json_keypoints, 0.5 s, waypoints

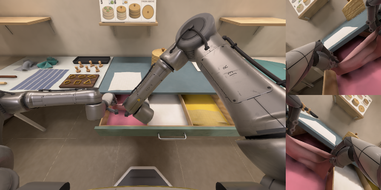R 561 16 787, 41 1 -91, 91 2 41, 0, tips 18 47 133, 25 61 136, 6 60 134, -11 55 131. L 558 202 780, 33 0 -94, -94 0 -33, 0, tips 18 -47 135, 28 -57 136, 6 -57 136, -11 -51 131. Base. Head 0 46. Camera 136 2 1304, 69 0 -72, 0 -100 0
{"right": {"points": [511.2, 15.6, 896.5, 551.4, 16.3, 783.0, 569.6, 16.7, 791.2], "thumb": [18.0, 46.9, 132.9], "index": [25.1, 61.0, 136.0], "middle": [6.1, 60.0, 134.4], "ring": [-11.1, 55.1, 131.4]}, "left": {"points": [518.7, 202.2, 893.3, 548.7, 201.8, 776.7, 567.6, 201.8, 783.2], "thumb": [17.9, -47.4, 134.9], "index": [28.4, -56.7, 136.4], "middle": [6.1, -57.0, 136.0], "ring": [-11.0, -51.5, 131.4]}, "base": [0.0, 0.0, 0.000], "head": [0.000, 0.800]}

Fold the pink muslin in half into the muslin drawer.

{"right": {"points": [483.0, 11.1, 882.4, 550.3, 16.7, 782.6, 565.8, 17.8, 795.2], "thumb": [21.1, 72.9, 120.9], "index": [21.4, 41.0, 127.0], "middle": [5.7, 53.8, 131.3], "ring": [-11.1, 55.3, 131.3]}, "left": {"points": [518.6, 202.4, 893.1, 548.7, 202.0, 776.5, 567.6, 202.0, 783.1], "thumb": [21.6, -80.5, 118.7], "index": [20.4, -36.7, 127.6], "middle": [5.7, -46.2, 130.7], "ring": [-11.0, -51.9, 131.3]}, "base": [0.0, 0.2, 0.000]}
